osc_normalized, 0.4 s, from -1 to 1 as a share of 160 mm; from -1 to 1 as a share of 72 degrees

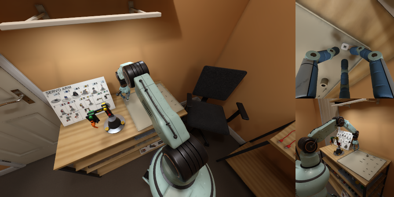R 603 -191 857, 1 0 -100, 95 -32 1, 28, tips 0 -22 146, 19 11 147, -19 11 147. Base. Head -48 48. Camera 23 151 1553, 45 -50 -74, -74 -67 0

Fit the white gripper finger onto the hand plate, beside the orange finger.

[0.000, 0.000, -0.021, 0.002, -0.001, -0.218, 0.60, 0.000, 0.000, 0.000, 0.000, 0.000, 0.000, 0.000, 0.000, 0.000, 0.000, 0.000, 0.000, 0.000, 0.000]
